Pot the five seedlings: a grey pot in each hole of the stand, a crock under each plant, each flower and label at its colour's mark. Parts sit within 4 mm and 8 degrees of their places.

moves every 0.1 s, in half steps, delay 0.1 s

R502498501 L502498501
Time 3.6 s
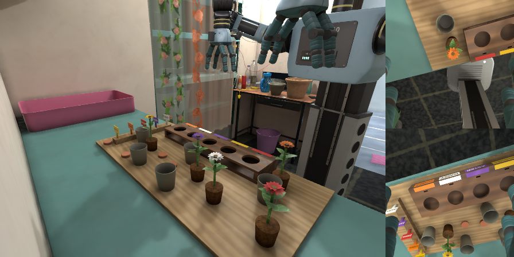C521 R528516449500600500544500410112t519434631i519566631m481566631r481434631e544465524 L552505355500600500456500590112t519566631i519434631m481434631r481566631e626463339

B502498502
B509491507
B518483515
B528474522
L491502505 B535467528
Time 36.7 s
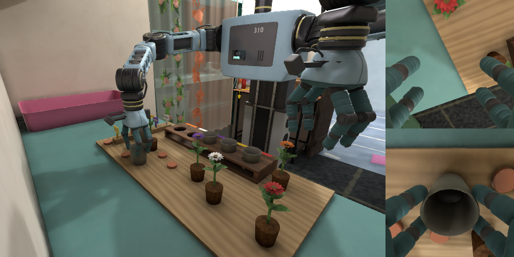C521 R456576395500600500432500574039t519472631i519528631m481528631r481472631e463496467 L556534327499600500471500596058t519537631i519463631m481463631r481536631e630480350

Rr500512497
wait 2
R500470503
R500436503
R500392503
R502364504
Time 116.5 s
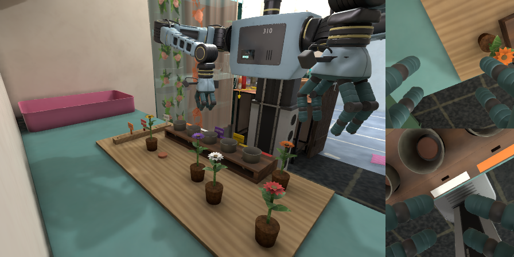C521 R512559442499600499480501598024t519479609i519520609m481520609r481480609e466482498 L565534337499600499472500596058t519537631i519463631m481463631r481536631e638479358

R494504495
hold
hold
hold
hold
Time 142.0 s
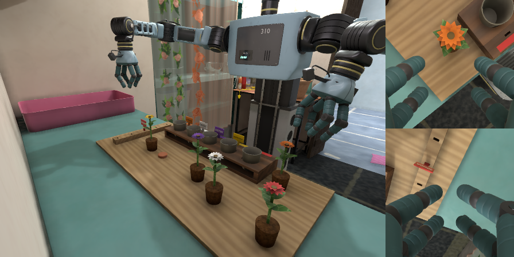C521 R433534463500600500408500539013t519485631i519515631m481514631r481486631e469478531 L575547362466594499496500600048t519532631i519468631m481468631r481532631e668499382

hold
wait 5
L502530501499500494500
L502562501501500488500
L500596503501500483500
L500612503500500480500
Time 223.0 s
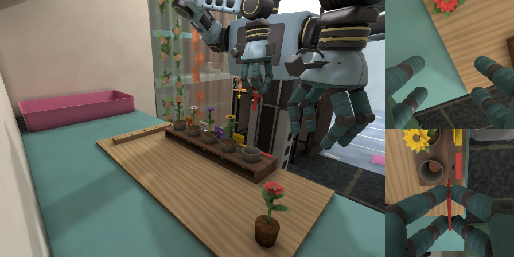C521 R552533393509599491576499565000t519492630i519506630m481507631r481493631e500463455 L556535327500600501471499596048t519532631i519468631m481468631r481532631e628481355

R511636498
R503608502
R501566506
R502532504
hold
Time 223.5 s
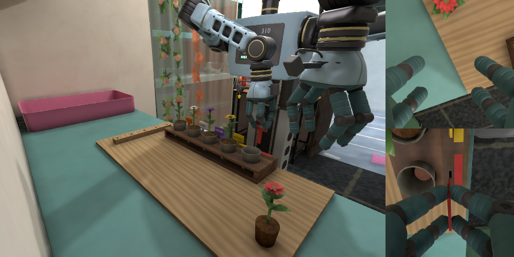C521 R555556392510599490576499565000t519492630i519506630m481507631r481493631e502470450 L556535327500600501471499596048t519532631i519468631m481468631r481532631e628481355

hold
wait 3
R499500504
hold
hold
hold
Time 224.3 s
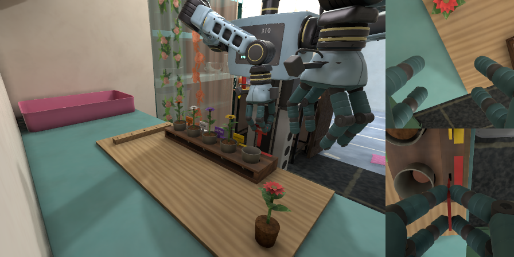C521 R555557392510599490576499565000t519492630i519506630m481507631r481493631e502471450 L556535327500600501471499596048t519532631i519468631m481468631r481532631e628481355

R504516498
R509534494
R509542494
R505536496e504532491
R503520502e498524496
hold
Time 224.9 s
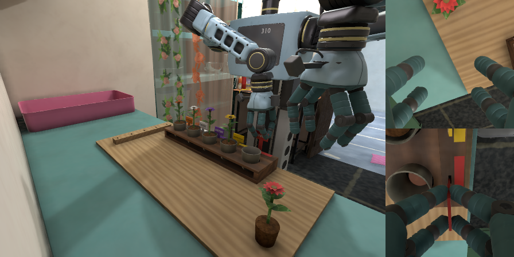C521 R556564391510599490576499565000t519492630i519506630m481507631r481493631e504476448 L556535327500600501471499596048t519532631i519468631m481468631r481532631e628481355

hold
hold
hold
R498484506
R496470509
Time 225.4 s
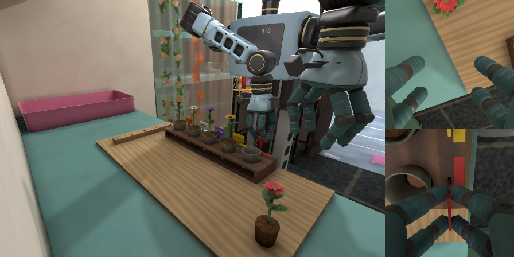C521 R556564392510599490576499565000t519492630i519506630m481507631r481493631e504476448 L556535327500600501471499596048t519532631i519468631m481468631r481532631e628481355

R498476506
R499498504
R502518501
R502524501
R500518503
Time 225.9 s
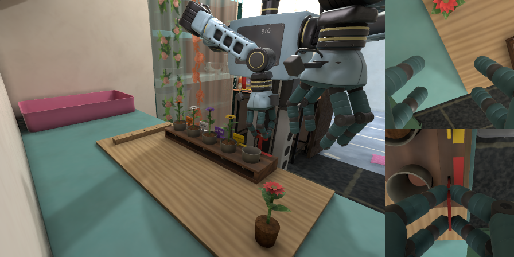C521 R556563392510599490576499565000t519492630i519506630m481507631r481493631e503475448 L556535327500600501471499596048t519532631i519468631m481468631r481532631e628481355

hold
hold
hold
R500512503
R499528502e498530496
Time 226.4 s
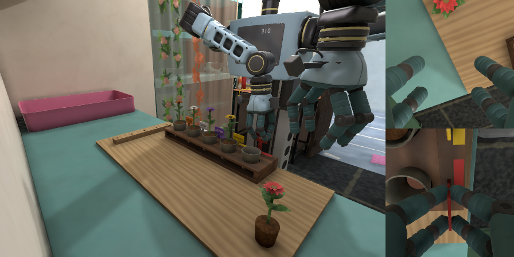C521 R556565392510599489576499565000t519492630i519506630m481507631r481493631e503476448 L556535327500600501471499596048t519532631i519468631m481468631r481532631e628481355

R499538502e492548497
R498540503e492552497
R499526504e493538500
R499514504e497518500
hold
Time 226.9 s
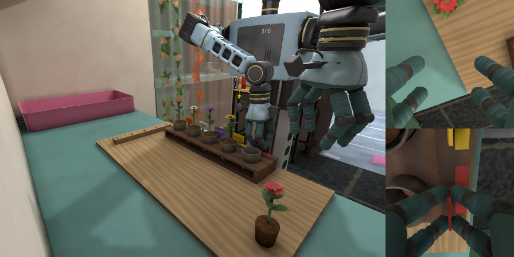C521 R556571392510599490576499565000t519492630i519506630m481507631r481493631e502484448 L556535327500600501471499596048t519532631i519468631m481468631r481532631e628481355

hold
hold
hold
R499498504t500504499i500493497m500492497r500508497 L494512498497502510500
R501498506t500499500i500499500m500501500r500499500 L488526493493506522500
Rt500498500i500502500m500502500r500498500 L482546487489510537500
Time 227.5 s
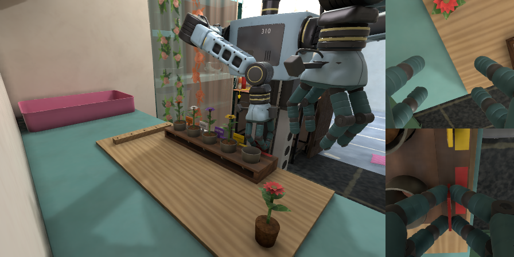C521 R556571392510599489576499565000t519492630i519507631m481507631r481493631e502484448 L556536327497600500471499596048t519532631i519468631m481468631r481532631e629482355

R504498505t500496500i500504500m500504500r500496500 L478554483486512545500
R504492505t500496500i500504500m500504500r500496500 L479552484486512545500
R504478505t500497500 L484542488489510537500
R502446504i500504500m500503500r500496500 L492524494493506525500
R500412503t500499500 L496510499
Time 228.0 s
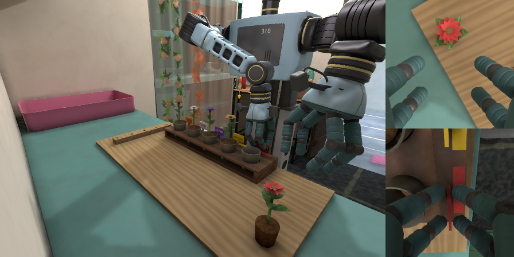C521 R556569392510599490576499565008t519487630i519511631m481512631r481488631e502482448 L551546323470595493479500598048t519532631i519468631m481468631r481532631e638487358

R495378504500498500500i500503500m500502500
R487362510500494500500t500494501i500507500m500506500r500494500
R459368527500480500500t500482501i500518500m500518500r500482500
R428388546500466503500i500518500m500518500
R393424565499450504500t500487500
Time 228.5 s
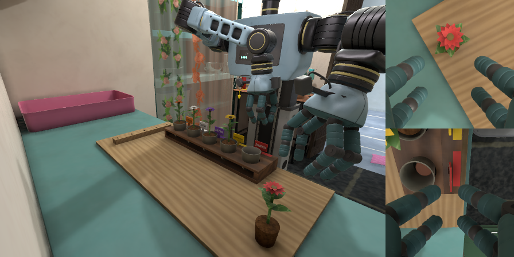C521 R553545394510599489572500569029t519477632i519522631m481522631r481478631e494470455 L551547323466594493479500598048t519532631i519468631m481468631r481532631e639487358

R370454575501440506500
R360478582501434506500
R357490585502432507500
R357496585502430507500
R357496585502430507500
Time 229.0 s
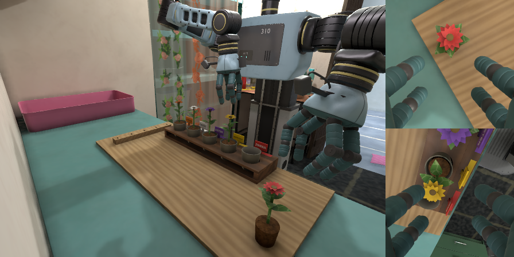C521 R526537409510599492536504593048t519468631i519532631m481532631r481468631e475469478 L550547323466594493479500598048t519532631i519468631m481468631r481532631e639487358

R356496587501430506500
R356496587500432507500e460516623
R356498587500432507500
R356498587501432508500
R355496585501430508500
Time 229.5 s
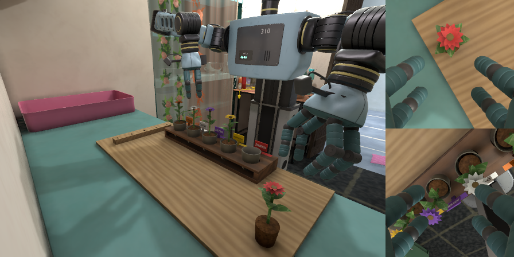C521 R496536426509600496487505599048t519468631i519532631m481532631r481468631e466474503 L550546323466594493479500598048t519532631i519468631m481468631r481532631e639487358

R355496585501430508500
R356496587501430508500
R356498587500432507500e507518580
R356498587500432507500e510514570
R356498587500432507500e511512558
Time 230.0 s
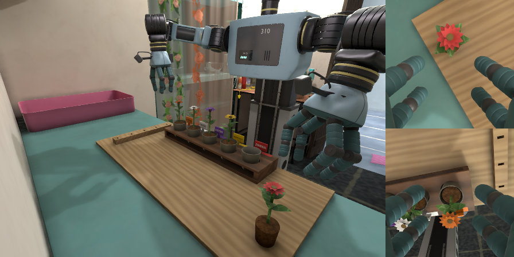C521 R466535444505600499441504581048t519468631i519532631m481532631r481468631e466478523 L550546323466594493479500598048t519532631i519468631m481468631r481532631e639487358

R357496585501432508500e511512548
R363496584501434508500e509510537
R383496572501444508500
R409498557501456506500
R445500536
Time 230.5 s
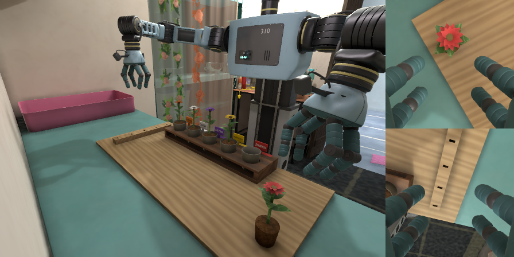C521 R439534460501600499412502547048t519468631i519532631m481532631r481468631e468480531 L550546323466594493479500598048t519532631i519468631m481468631r481532631e639487358

R474500518500486503500 L502500501
hold
hold
hold
hold
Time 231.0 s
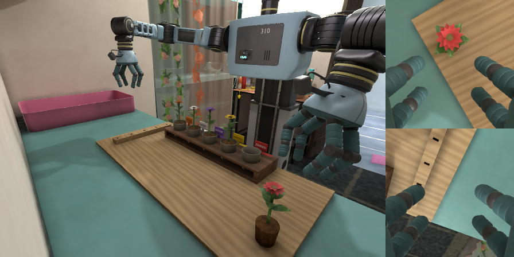C521 R433534463500600500408500539048t519468631i519532631m481532631r481468631e469480531 L550547323467594493479500598048t519532631i519468631m481468631r481532631e639487358

hold
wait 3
L502528501502500491500
R502500501 L500560500502500484500
L500596500505500476500
L500614500505500474500
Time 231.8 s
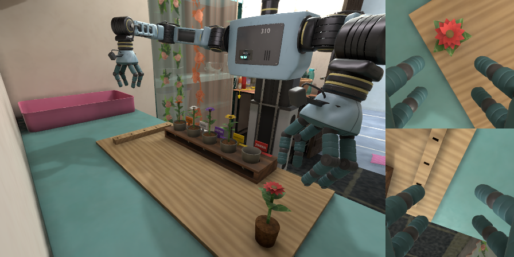C521 R433534463500600500408500539048t519468631i519532631m481532631r481468631e468480531 L550554323473596494479500598048t519532631i519468631m481468631r481532631e634488356

L502612501504500478500
L499598502t500495500i500505500m500506500r500495500
L487570500m500510500e454514491
L472546497t500495500i500505500m500505500r500495500
L459524494500500500500t500494500i500506500m500505500r500495500
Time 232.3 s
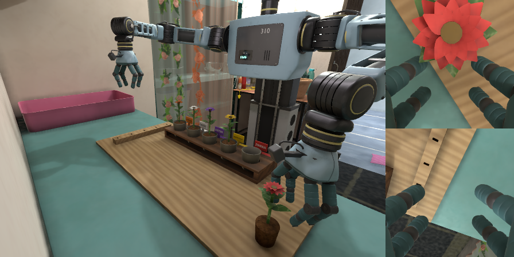C521 R433534463500600500408500539048t519468631i519532631m481532631r481468631e469481531 L549574322483598496479500598040t519527631i519472631m481474631r481528631e624492354

L456514492t500495500i500506500m500504500r500495500
L466506495t500498499i500503499m500503499r500497499
Lt500495498i500508498m500508498r500492498
Lt500499500i500502500m500501500r500498500
Lt500496500i500504500m500503500r500496500
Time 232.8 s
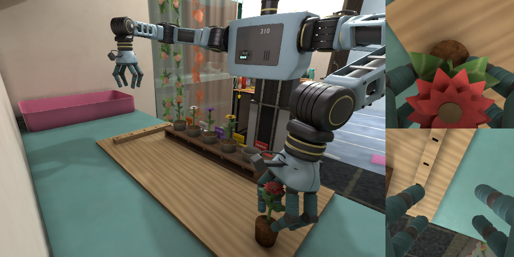C521 R433534463500600500408500539048t519468631i519532631m481532631r481468631e469481531 L542576321483599497479500598026t519521630i519479630m481480630r481521630e617493353

L502498501t500497501i500503501m500503501r500497501
Lt500496500i500504500
Lt500496500i500505500m500504500r500496500
Lt500495500i500505500m500504500r500495500
Li500505500m500504500r500495500
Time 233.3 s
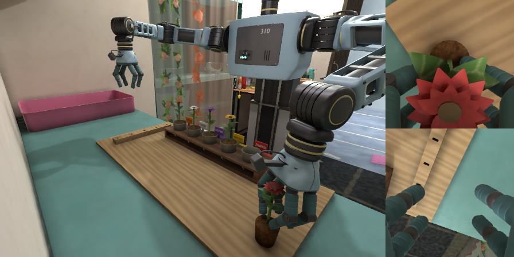C521 R433534463500600500408500539048t519468631i519532631m481532631r481468631e469481531 L542576321483599497479500598016t519516631i519484631m481484631r481517631e617493353

Lt500496500i500505500m500504500r500496500
Lt500495500i500505500m500504500r500495500
Lt500495500i500505500m500504500r500495500
Lt500495500i500505500m500504500
Lt500495500i500505500m500504500r500495500
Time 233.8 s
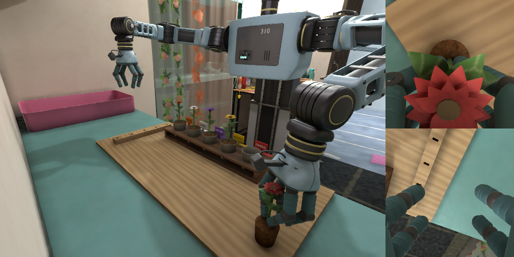C521 R433534463500600500408500539048t519468631i519532631m481532631r481468631e469481531 L542576321483599497479500598004t519510631i519490631m481489631r481510631e617493353

Lt500501500i500500499m500504500r500495500
Li500500499m500504500r500495500
Lt500501499i500500499m500504500
Lt500496499i500505499m500502499r500497499
Lt500493498i500509497m500505497r500494497
Lm500505497
hold
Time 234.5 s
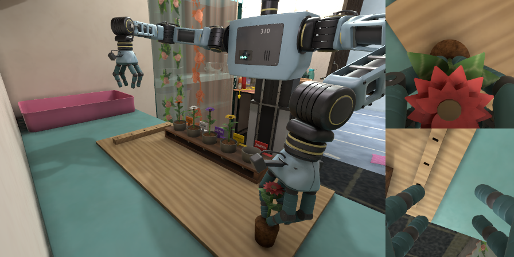C521 R433534463500600500408500539048t519468631i519532631m481532631r481468631e469481531 L542576321483599497479500598001t519508631i519491631m481493630r481505631e617493353

hold
hold
hold
L503498500
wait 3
L502468501
L503434502
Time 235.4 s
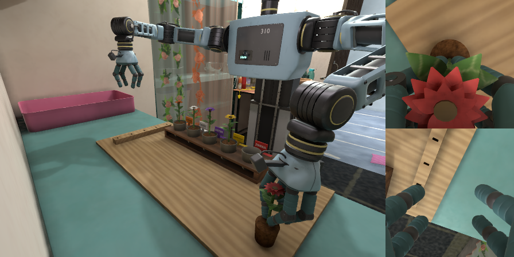C521 R433534463500600500408500539048t519468631i519532631m481532631r481468631e469481531 L542575321483599497479500598001t519508631i519491631m481493630r481505631e617493353

L504396508500502500500
L505382524500508500500
L510390560500526500500
L515414599501542498500
L520446636501558498500
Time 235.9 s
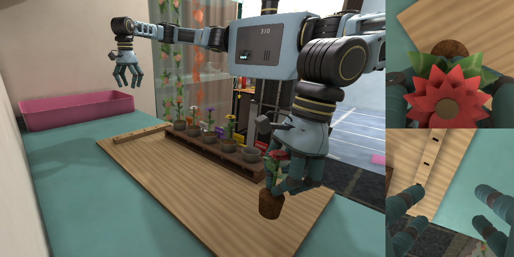C521 R433534463500600500408500539048t519468631i519532631m481532631r481468631e469481531 L543556326482598497487500599001t519508631i519491631m481493630r481505631e625486354

L522470653501566498500
L524488664501570498500
L524496667501572498500e522496507
L524502664503570500500e512494504
L521504654503568500500
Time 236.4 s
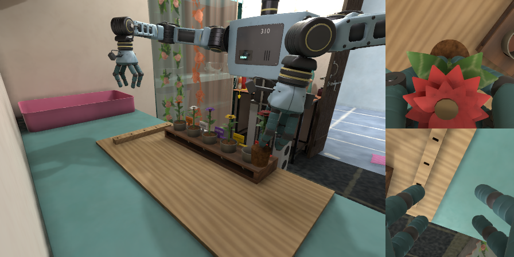C521 R433534463500600500408500539048t519468631i519532631m481532631r481468631e468481531 L547550358484599504533501594001t519508631i519491631m481493630r481505631e633486356

L520510626503554500500
L515514592503540500500
R503498500 L510512553504522498500
L506508525
L504502508501504498500
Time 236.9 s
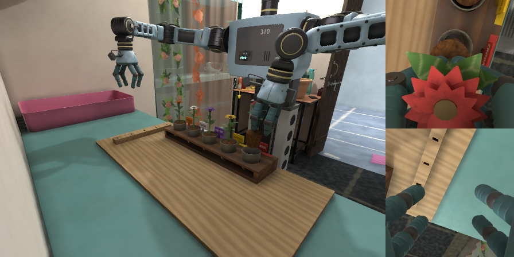C521 R433534463500600500408500539048t519468631i519532631m481532631r481468631e468481531 L550552379486599510561500580001t519508631i519491631m481493630r481505631e631486355

hold
hold
L502498501502500501500
hold
hold
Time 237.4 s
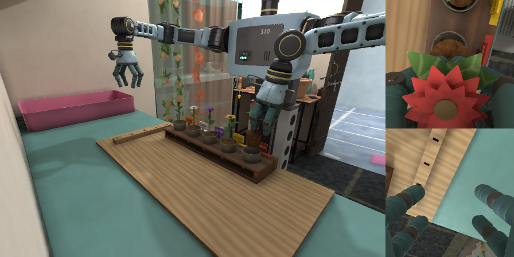C521 R433534463500600500408500539048t519468631i519532631m481532631r481468631e468481531 L550553379486598511561500579001t519508631i519491631m481493630r481505631e631486355

hold
L502526501
L502554501
L502574501
L502574501
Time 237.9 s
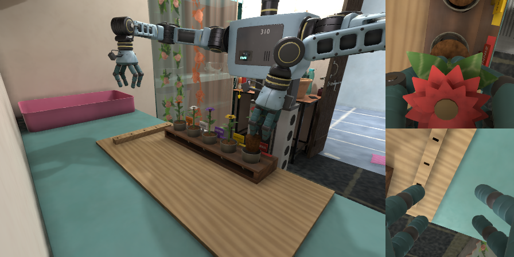C521 R433534463500600500408500539048t519468631i519532631m481532631r481468631e468481531 L550560379487598511561499579001t519508631i519491631m481493630r481505631e630488355

L502560501
L502546501499500502500
L502526501
hold
hold
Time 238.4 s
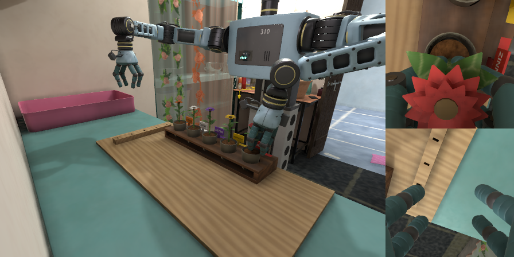C521 R433534463500600500408500539048t519468631i519532631m481532631r481468631e468481531 L550569379486598511561500579001t519508631i519491631m481493630r481505631e628491354

hold
L502500501t500498499i500504499m500503499r500498499
Lt500499500i500501500m500499500r500499500
Lt500502500i500498500m500498500r500502500
Lt500504500i500496500m500496500r500504500
Lt500511500i500489500m500490500r500512500
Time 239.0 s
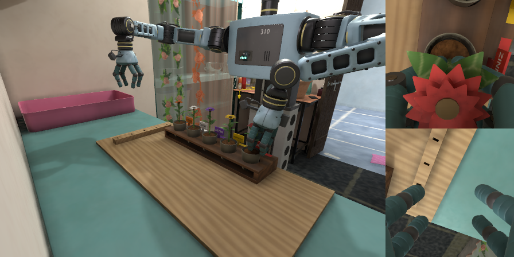C521 R433534463500600500408500539048t519468631i519532631m481532631r481468631e468481531 L550569380486598511561500579004t519510631i519489632m481491631r481506631e628491355

Lt500512499i500489499m500490500r500513500
Lt500508500i500493499
Lt500503500m500495500
hold
hold
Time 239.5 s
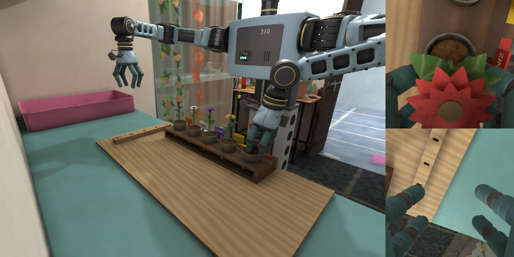C521 R433534463500600500408500539048t519468631i519532631m481532631r481468631e468481531 L550569380486598511561500579025t519521631i519480631m481481631r481520631e628491354

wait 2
L513498492t500511500i500488500m500488500r500512500
L522496484
L531494479t500510500
L533490477i500495500
L530474480
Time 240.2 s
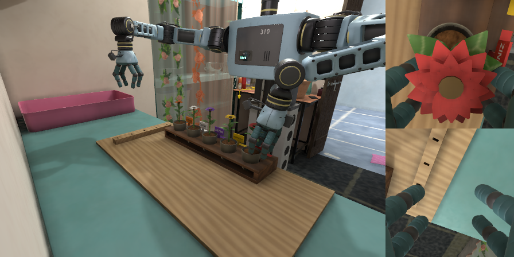C521 R433534463500600500408500539048t519468631i519532631m481532631r481468631e468481531 L554568377486598511561500579046t519531631i519469631m481469631r481531631e634491356

L522452484
L514424491
L508406496
L504404498
L503416500500496497500
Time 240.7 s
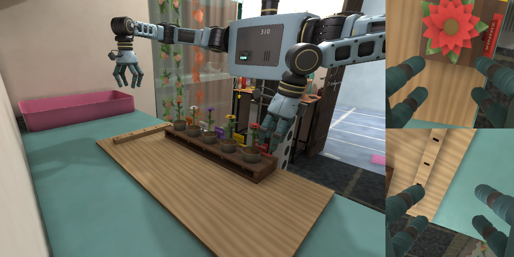C521 R433534463500600500408500539048t519468631i519532631m481532631r481468631e468481531 L557555374486598511561500579048t519532631i519468631m481468631r481532631e640488359

L506436489501482496500e500480503
L507452478499466494500t500506500i500494500m500494500r500506500
L512458461497448490500
L515458451497432488500
L517456445496424485500
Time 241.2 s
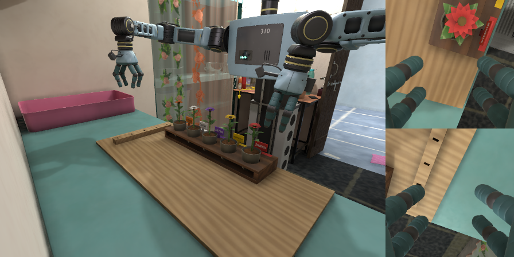C521 R433534463500600500408500539048t519468631i519532631m481532631r481468631e468481531 L558543370488599507544499590057t519537631i519464631m481464631r481536631e642485359

L516458442498420483500
L516460442496420485500
L517460445496422485500
L515466454497434488500
L512474464497450490500
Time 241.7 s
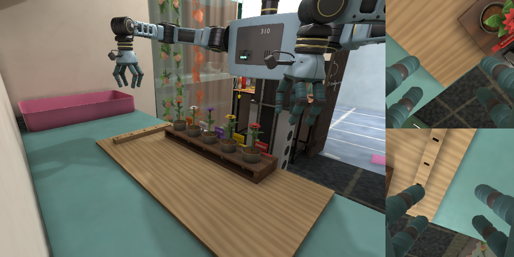C521 R433534463500600500408500539048t519468631i519532631m481532631r481468631e468481531 L562535358496600501488498599059t519538631i519463631m481462631r481537631e640483359

L507484478498470493500
hold
hold
hold
hold
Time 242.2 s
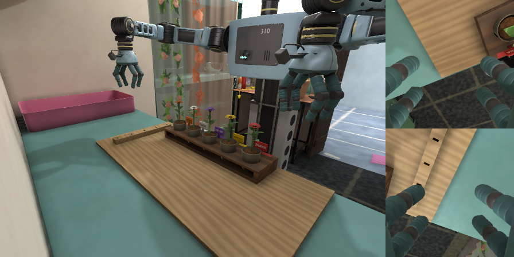C521 R433534463500600500408500539048t519468631i519532631m481532631r481468631e468481531 L563532354500600500471500596059t519538631i519463631m481462631r481537631e639483358

hold
hold
hold
hold
hold
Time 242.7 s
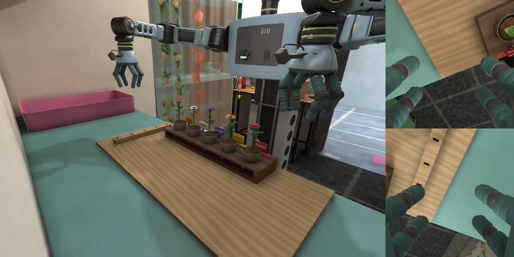C521 R433534463500600500408500539048t519468631i519532631m481532631r481468631e468481531 L563532354500600500471500596059t519538631i519463631m481462631r481537631e639483358

hold
hold
hold
hold
hold
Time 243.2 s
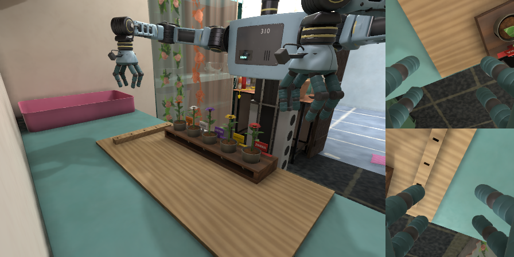C521 R433534463500600500408500539048t519468631i519532631m481532631r481468631e468481531 L563532354500600500471500596059t519538631i519463631m481462631r481537631e639483358

done
